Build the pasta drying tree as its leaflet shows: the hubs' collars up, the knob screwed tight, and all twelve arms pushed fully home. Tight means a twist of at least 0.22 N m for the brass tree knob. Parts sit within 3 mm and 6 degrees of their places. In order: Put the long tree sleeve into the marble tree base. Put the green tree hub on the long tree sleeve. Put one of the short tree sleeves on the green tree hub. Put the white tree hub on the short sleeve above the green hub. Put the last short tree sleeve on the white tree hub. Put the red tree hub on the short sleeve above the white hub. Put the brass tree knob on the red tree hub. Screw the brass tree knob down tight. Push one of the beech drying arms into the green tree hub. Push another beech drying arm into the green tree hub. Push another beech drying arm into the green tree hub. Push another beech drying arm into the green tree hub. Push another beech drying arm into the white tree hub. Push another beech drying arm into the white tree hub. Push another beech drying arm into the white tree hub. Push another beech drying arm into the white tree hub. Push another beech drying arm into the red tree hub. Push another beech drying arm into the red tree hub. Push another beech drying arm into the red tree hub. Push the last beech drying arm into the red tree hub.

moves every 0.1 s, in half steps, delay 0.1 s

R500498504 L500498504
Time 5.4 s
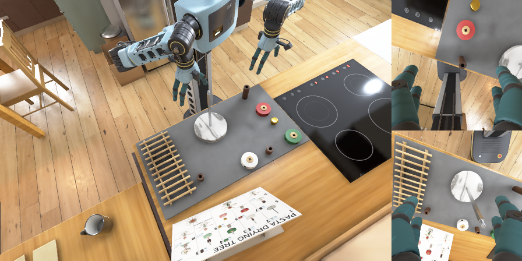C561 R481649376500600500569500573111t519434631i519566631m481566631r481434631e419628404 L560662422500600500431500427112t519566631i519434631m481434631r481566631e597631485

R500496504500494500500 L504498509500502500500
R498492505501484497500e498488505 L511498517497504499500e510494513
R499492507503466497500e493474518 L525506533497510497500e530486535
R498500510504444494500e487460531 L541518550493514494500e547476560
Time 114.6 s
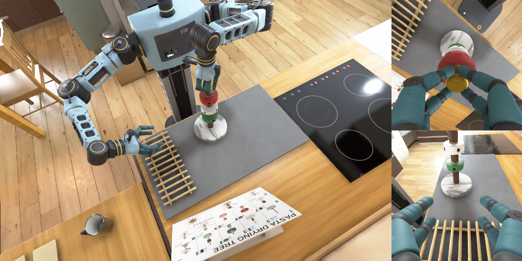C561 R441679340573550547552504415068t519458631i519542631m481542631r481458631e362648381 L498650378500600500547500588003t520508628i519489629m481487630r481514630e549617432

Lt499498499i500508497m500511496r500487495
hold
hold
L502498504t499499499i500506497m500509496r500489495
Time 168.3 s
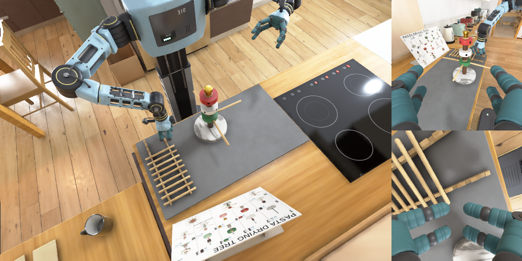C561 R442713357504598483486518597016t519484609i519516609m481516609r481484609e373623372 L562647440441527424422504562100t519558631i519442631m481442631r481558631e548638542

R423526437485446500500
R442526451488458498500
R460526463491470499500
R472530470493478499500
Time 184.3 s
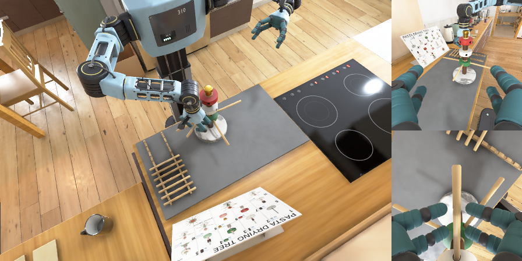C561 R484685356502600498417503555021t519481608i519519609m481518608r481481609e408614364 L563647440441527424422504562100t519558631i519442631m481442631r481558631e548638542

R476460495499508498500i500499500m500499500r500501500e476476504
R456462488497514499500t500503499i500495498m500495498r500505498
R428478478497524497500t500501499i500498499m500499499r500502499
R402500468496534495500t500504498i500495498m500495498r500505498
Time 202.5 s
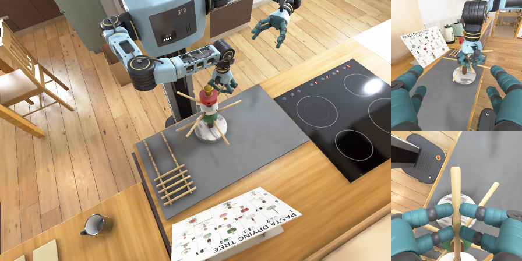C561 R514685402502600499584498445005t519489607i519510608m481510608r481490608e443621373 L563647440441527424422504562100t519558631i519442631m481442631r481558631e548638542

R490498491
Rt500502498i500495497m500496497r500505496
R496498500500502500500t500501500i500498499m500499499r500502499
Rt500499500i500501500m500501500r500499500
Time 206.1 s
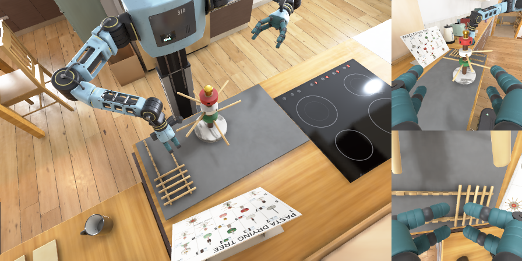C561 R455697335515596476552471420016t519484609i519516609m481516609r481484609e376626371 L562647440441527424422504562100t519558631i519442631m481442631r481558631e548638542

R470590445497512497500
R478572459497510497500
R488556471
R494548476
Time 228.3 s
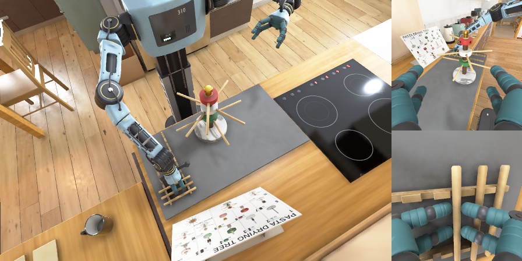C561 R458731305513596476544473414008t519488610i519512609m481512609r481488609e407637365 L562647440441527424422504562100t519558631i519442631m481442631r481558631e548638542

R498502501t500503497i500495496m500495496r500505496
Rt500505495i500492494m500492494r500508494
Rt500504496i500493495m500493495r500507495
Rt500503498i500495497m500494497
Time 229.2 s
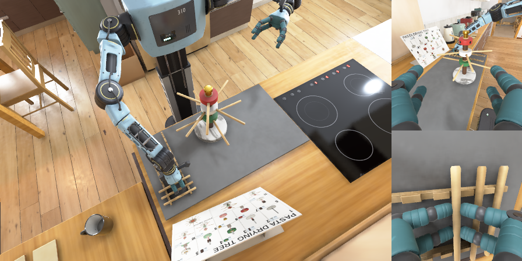C561 R458730305512596476544473414004t519489608i519510608m481510608r481490608e407636365 L562647440441527424422504562100t519558631i519442631m481442631r481558631e548638542

R535378522504508500500
R547366528505510502500
R555360533505512502500
R561360535508514503500
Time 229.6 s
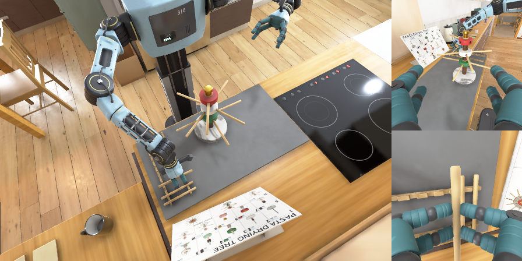C561 R464710308511597477540474412004t519489608i519510608m481510608r481490608e404622363 L562647440441527424422504562100t519558631i519442631m481442631r481558631e548638542

R564360538508516503500e529434503
R567360539508516503500e541436504
R567362541508516503500e545436509
R571364544507516501500e550440511
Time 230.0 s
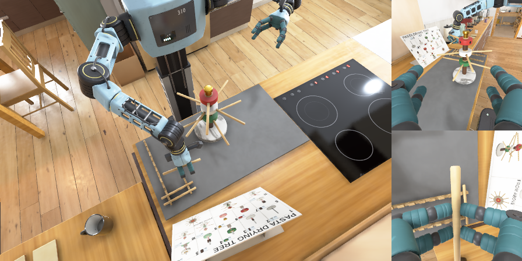C561 R474690313508597479533477408004t519489608i519510608m481510608r481490608e407613364 L562647440441527424422504562100t519558631i519442631m481442631r481558631e548638542

R572368548507516501500e558444514
R578370550507516501500e567448519
R582380556504518500500
R590390564502518499500
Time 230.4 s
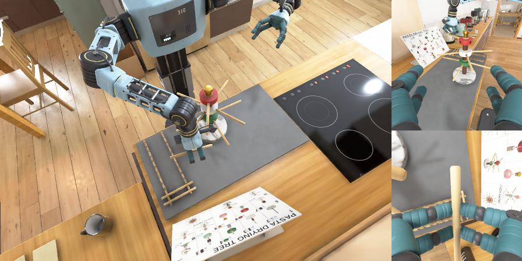C561 R485669320506598482525481405004t519489608i519510608m481510608r481490608e415604366 L562647440441527424422504562100t519558631i519442631m481442631r481558631e548638542

R591414572499518498500
R591442577497516497500
R590470584497514497500e572482532
R592496594497514497500e578490534
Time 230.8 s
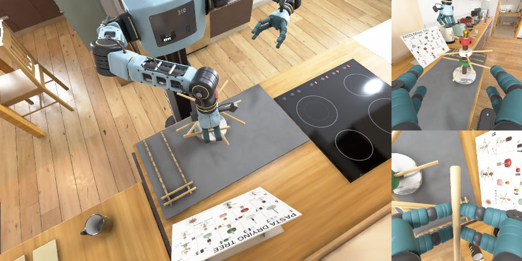C561 R503653332504598481514481403004t519489608i519510608m481510608r481490608e430597371 L563647440441527424422504562100t519558631i519442631m481442631r481558631e548638542

R594512604501516497500e584500538
R594526610506516500500e588514543
R590536616513516501500e592526548
R585544618518514501500
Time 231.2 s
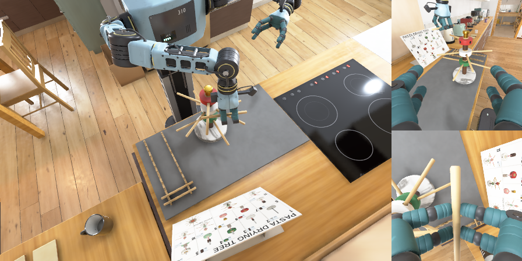C561 R516654347503598481506481402004t519489608i519510608m481510608r481490608e440597376 L563647440441527424422504562100t519558631i519442631m481442631r481558631e548638542

R573544610520512500500t500503499i500496497m500495497
R558540597520510500500
R542534578515510500500
R528530562513508501500
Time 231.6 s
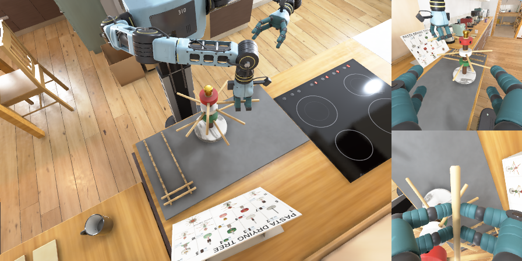C561 R531662366501600492498492400004t519489608i519510608m481510608r481490608e455605385 L563647440441527424422504562100t519558631i519442631m481442631r481558631e548638542

R517526549511506500500t500502499r500505497
R503522538508504499500m500496497
R495518528506504500500
Rr500504497
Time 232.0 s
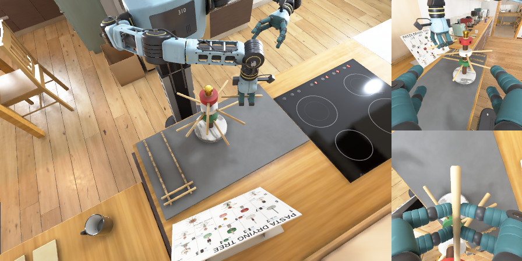C561 R534666374500600498495498400004t519489608i519510608m481510608r481490608e458607387 L563647440441527424422504562100t519558631i519442631m481442631r481558631e548638542

Ri500496497
hold
Rm500496498
hold
hold
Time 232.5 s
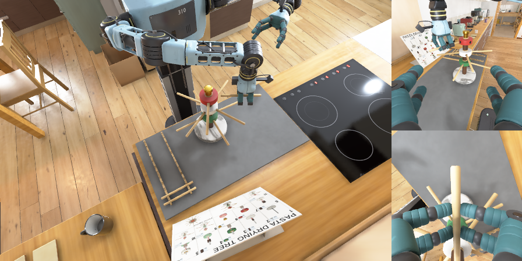C561 R533667376500600499494499400004t519489608i519510608m481510608r481490608e457607386 L563647440441527424422504562100t519558631i519442631m481442631r481558631e548638542

R492500501499500498500
R489502500
R483502501
R477500501
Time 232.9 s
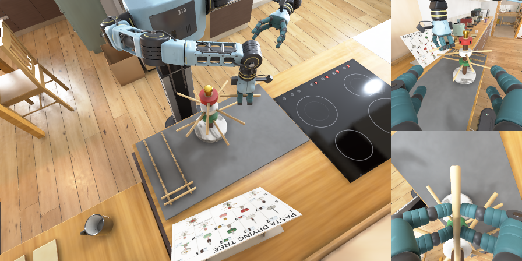C561 R533668376501600499494499400004t519489608i519510608m481510608r481490608e456607385 L563647440441527424422504562100t519558631i519442631m481442631r481558631e548638542

R470498502
R467498503e473482481
R467498503
R467498503
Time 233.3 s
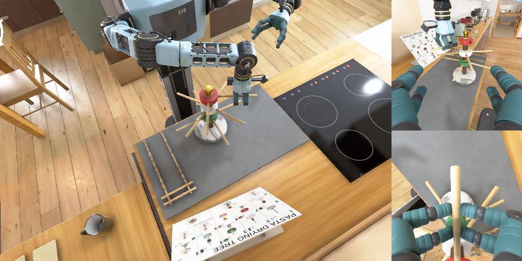C561 R529668376501600499494499400004t519489608i519510608m481510608r481490608e452605382 L563647440441527424422504562100t519558631i519442631m481442631r481558631e548638542

R473498503502500499500
R477500503
hold
R490498502t500501499i500497498m500497498r500503498
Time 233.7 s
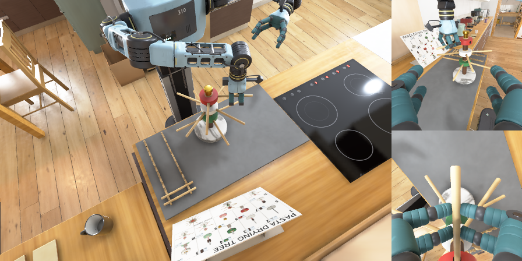C561 R525668376501600499494499400004t519489608i519510608m481510608r481490608e448603379 L563647440441527424422504562100t519558631i519442631m481442631r481558631e548638542

R494498502i500499499m500499499r500501499
R496498502t500499500i500501500m500501500r500499500
Rt500497500i500503500m500503500r500497500
Rt500495500i500505500m500505500r500495500
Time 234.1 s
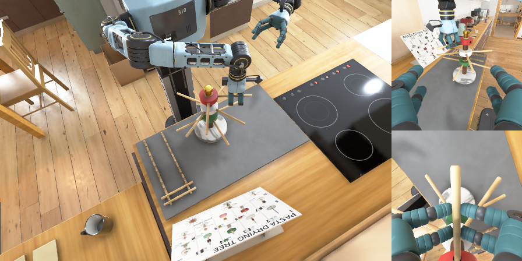C561 R525668376501600500494500400006t519488608i519511608m481511608r481489608e447603379 L563647440441527424422504562100t519558631i519442631m481442631r481558631e548638542

Rt500492500i500508500m500508500r500492500
Rt500494501i500506501m500506501r500494501
Rt500497501
hold
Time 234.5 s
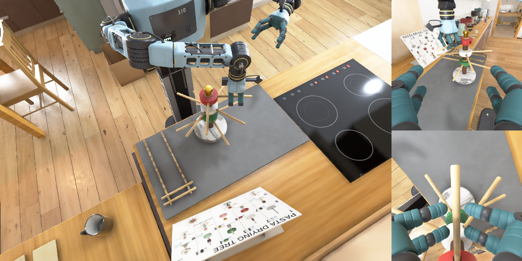C561 R525668376501600500494500400021t519481609i519518609m481518609r481482609e448603379 L563647440441527424422504562100t519558631i519442631m481442631r481558631e548638542

R495488498
R491468495499498498500
R481450480499494498500t500501499i500499499m500499499r500502499
R467440462501490497500t500503498i500495498m500495498r500505498
R449442437501486497500t500501499i500498499m500498499r500502499
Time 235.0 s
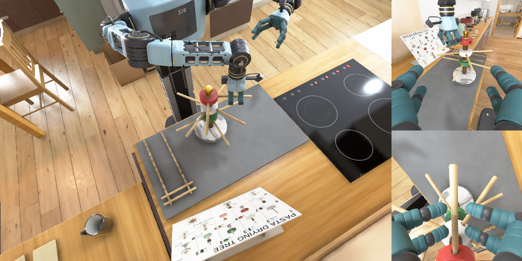C561 R523663374502600499496499400020t519481609i519518609m481518609r481482609e445600378 L563647440441527424422504562100t519558631i519442631m481442631r481558631e548638542

R431448410500480496500t500503499i500495498m500495498r500505498e437482468
R415460391498474494500t500499501i500501501m500501501r500499501e424484465
R403466385494470496500t500502499i500497499m500497499r500503499
R399474389490468496500t500499501i500501502m500501502r500499502
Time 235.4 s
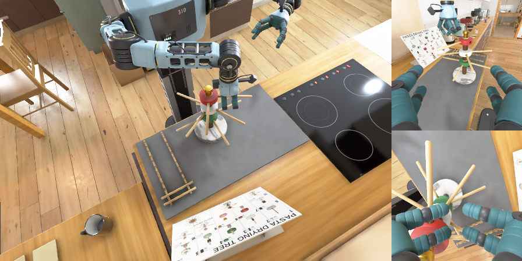C561 R515655362504600500505500400015t519484608i519515607m481515607r481485607e436598374 L563647440441527424422504562100t519558631i519442631m481442631r481558631e548638542

R402478402485470495500t500501501
R408496411481472497500
R410520416480474498500i500501501e419506482
R412550416480478498500e421518483
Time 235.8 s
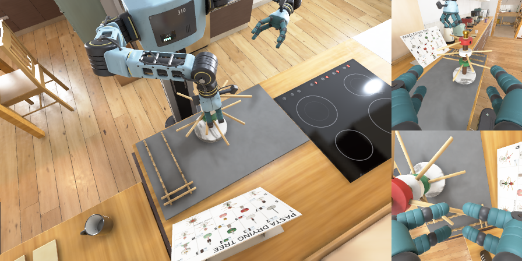C561 R499652345508599494522492403015t519484609i519515609m481515609r481485609e421598369 L562647440441527424422504562100t519558631i519442631m481442631r481558631e548638542

R413576417481480497500e424530484
R416598420484484498500e433542485
R420610425486486497500e443546487
R425618430487490499500
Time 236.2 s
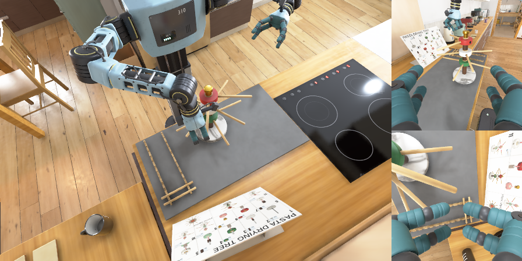C561 R484665329511598484535481408015t519484609i519516609m481516609r481484609e406604365 L563647440441527424422504562100t519558631i519442631m481442631r481558631e548638542

R429624435487492499500
R431630436488492498500
R434632437488492498500
R437632438488494498500e488558497
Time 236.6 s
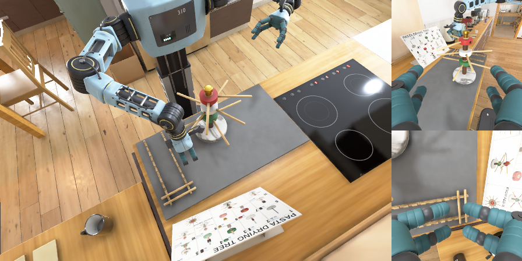C561 R475682319512597479539476411015t519484609i519516609m481516609r481484609e401611364 L562647440441527424422504562100t519558631i519442631m481442631r481558631e548638542

R439630439488494498500
R446620445488494498500
R456604453490496498500
R465584463492496497500
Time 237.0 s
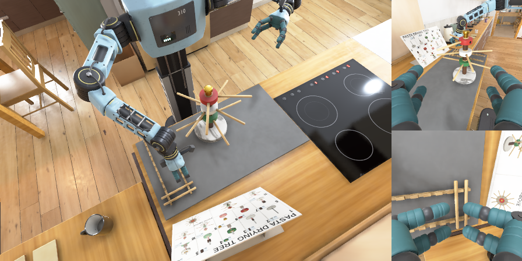C561 R465704309514596474542471414015t519484609i519516609m481516609r481484609e400621364 L562647440441527424422504562100t519558631i519442631m481442631r481558631e548639542

R475566472
R482552477495498498500
R489546483
R492536486
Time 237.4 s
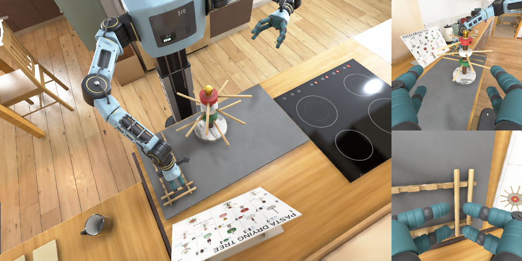C561 R460716303515595472544468416015t519484609i519516609m481516609r481484609e401628364 L562647440441527424422504562100t519558631i519442631m481442631r481558631e548639542

hold
hold
hold
hold
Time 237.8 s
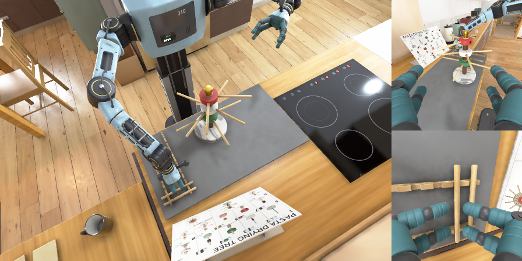C561 R459721301516594470544467416015t519484609i519516609m481516609r481484609e403632364 L562647440441527424422504562100t519558631i519442631m481442631r481558631e548639542

R503516497
R507534491498500501500
R510548487
R510548487
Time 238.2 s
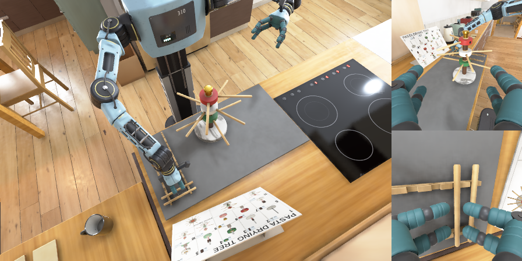C561 R460724300515594470544467417015t519484609i519516609m481516609r481484609e405634364 L562647440441527424422504562100t519558631i519442631m481442631r481558631e548639542

R506540489
R501528493t500505500i500495500m500495500r500505500
R501516497
R500508500t500501500i500499500m500499500r500501500
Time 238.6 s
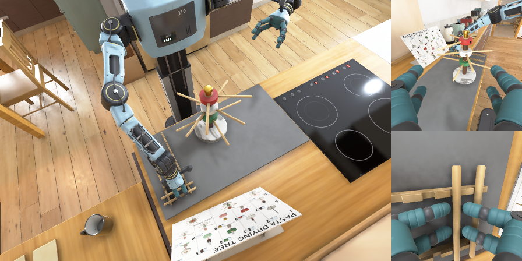C561 R462731298515594470544466417009t519487609i519513609m481513609r481487609e411641366 L563647440441527424422504562100t519558631i519442631m481442631r481558631e548639542

Rt500502499i500496498m500497498r500504498
Rt500504497i500494496m500494496r500506496
Rt500506495i500490493m500490493r500510493
Rt500505496
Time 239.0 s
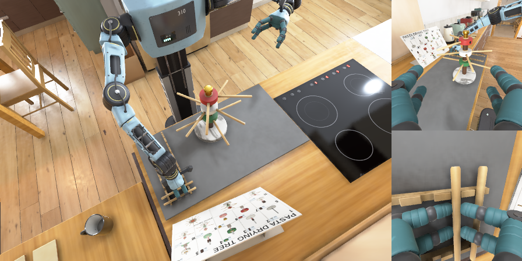C561 R462731298515594470544466417005t519489608i519511608m481511608r481489608e412641366 L562647440441527424422504562100t519558631i519442631m481442631r481558631e548639542

R498498501t500504497i500493495m500493495r500507495
Rt500503498i500494496m500494496
hold
R500486504e501486497
R501464508500498500500e486468493
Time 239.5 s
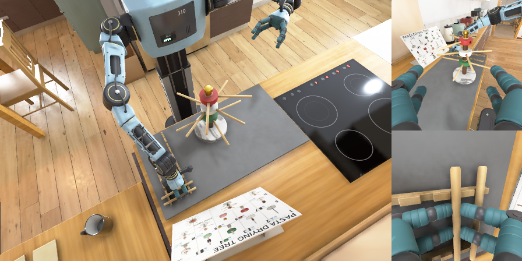C561 R462731298515594470544466417004t519489607i519510607m481510607r481490608e412641366 L562647440441527424422504562100t519558631i519442631m481442631r481558631e548639542

R504434520502494499500e468446485
R509408537503488501500e449426487
R517386556505482502500
R523374570505476502500
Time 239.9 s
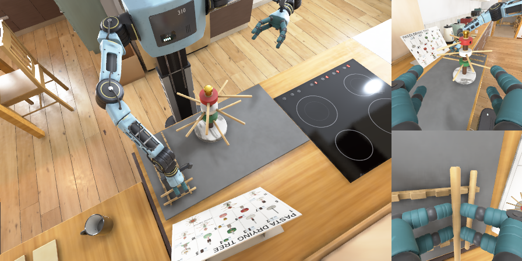C561 R463723300516594470546466418004t519489607i519510607m481510607r481490608e407633364 L563647440441527424422504562100t519558631i519442631m481442631r481558631e548638542

R527370580508474503500
R530370585508470503500e458430503
R532372586509470505500e468432507 Le502502499
R532374591509468505500e475436508
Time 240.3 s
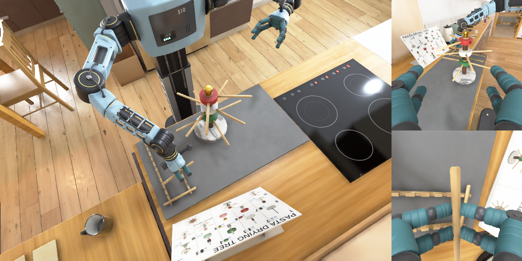C561 R468700313519595476559469425004t519489607i519510607m481510607r481490608e396617364 L562647440441527424422504562100t519558631i519442631m481442631r481558631e548637542

R533376593509468505500e482442510
R532378595509468505500e487448510
R533380599509468507500e496448510
R532382602509468507500e504450509
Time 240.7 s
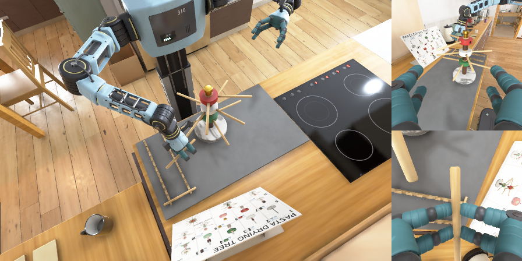C561 R473680328520596482572473436004t519489607i519510607m481510607r481490608e393608366 L562647440441527424422504562100t519558631i519442631m481442631r481558631e548638542

R532386606508468508500e508452509
R532392612508468508500e517450510
R531400619508470509500
R529408625507474510500
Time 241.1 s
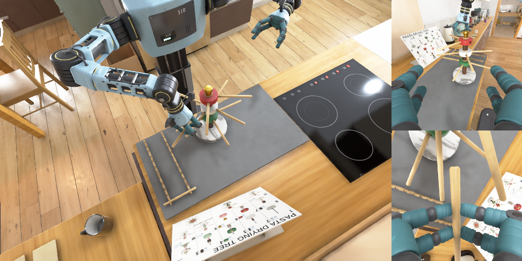C561 R479662345519598489583478449004t519489607i519509607m481510607r481490608e394600368 L562647440441527424422504562100t519558631i519442631m481442631r481558631e548638542

R526420632507476512500
R523434642507480512500
R522454649507484512500e549458512
R519474653505488513500t500503499i500495498e556458515
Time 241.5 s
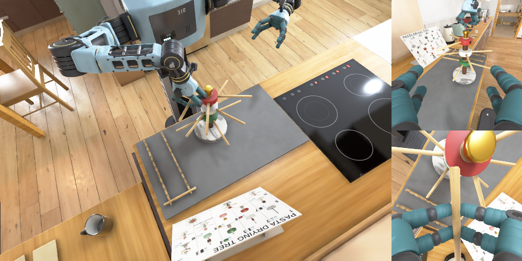C561 R483651364515599494589484458004t519489607i519509607m481510607r481490608e398595369 L563647440441527424422504562100t519558631i519442631m481442631r481558631e548638542

R522494654505488513500e567462515
R524510655505486513500e581470516
R532528647505480511500i500495497e593482515
R540548635504472509500r500505496e605496516
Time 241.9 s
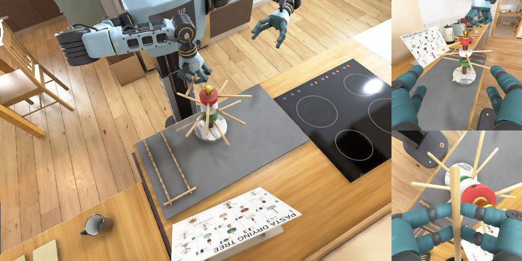C561 R487648388508600496593491464004t519489608i519509608m481510607r481490608e409588371 L563647440441527424422504562100t519558631i519442631m481442631r481558631e548638542

R545560616505468507500t500502499i500496497m500495497e607508518
R545566590504466505500r500505497
R539562566503470503500
R530554546503474501500r500504497
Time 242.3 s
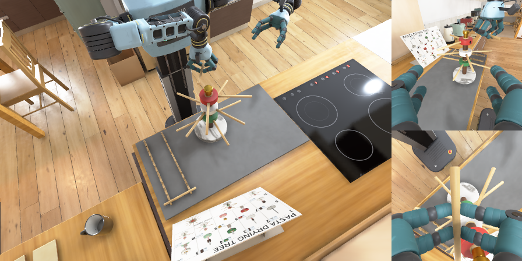C561 R494657408503600498598497479004t519489608i519510608m481510607r481490607e425588374 L563647440441527424422504562100t519558631i519442631m481442631r481558631e548638542

R522546527502480499500i500497497m500496497
R516540513502484499500
R512530502500488500500
hold
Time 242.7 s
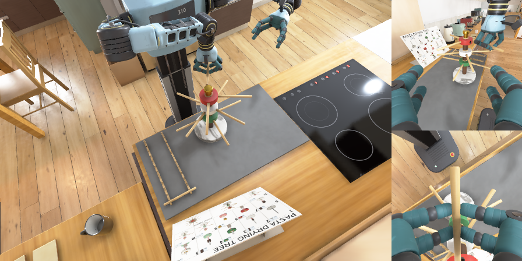C561 R499665413502600500600498492004t519489608i519510608m481510607r481490608e434592375 L563647440441527424422504562100t519558631i519442631m481442631r481558631e548638542

hold
Ri500496497m500495497r500505497
R496500502
hold
hold
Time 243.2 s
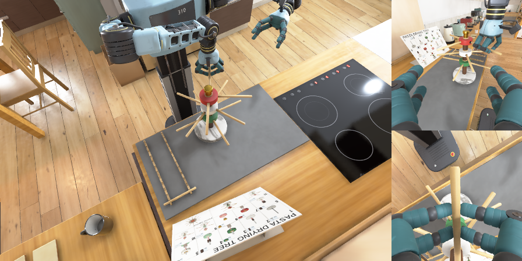C561 R500667413502600499600498495004t519489608i519510608m481510607r481490608e435593375 L563647440441527424422504562100t519558631i519442631m481442631r481558631e548638542

R497500497502502499500i500496498
R497500493504504498500
R497500488
R495500483
R495500478
